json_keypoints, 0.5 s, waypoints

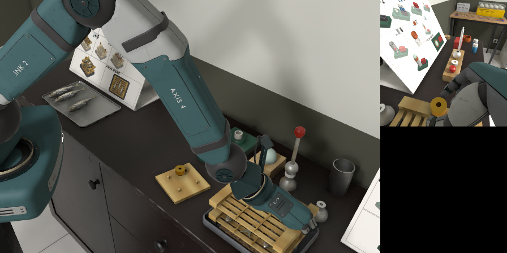R 651 -139 965, 44 37 -82, 55 -83 -8, 23, tips 15 20 124, 15 73 125, 6 44 74. Base. Camera 343 -625 1597, 12 79 -60, 99 -15 1
{"arm": {"points": [597.3, -183.3, 1063.3, 638.7, -120.6, 967.2, 662.4, -156.7, 963.6], "thumb": [15.2, 20.3, 124.3], "index": [15.0, 73.5, 125.0], "middle": [6.3, 43.7, 73.7]}, "base": [0.0, 0.0, 0.000]}

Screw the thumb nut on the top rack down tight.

{"arm": {"points": [645.8, -165.4, 1083.7, 635.2, -125.9, 968.9, 670.7, -150.0, 965.4], "thumb": [15.3, 19.6, 124.4], "index": [15.0, 74.1, 125.0], "middle": [6.3, 43.8, 74.0]}, "base": [-0.1, 0.0, 0.000]}
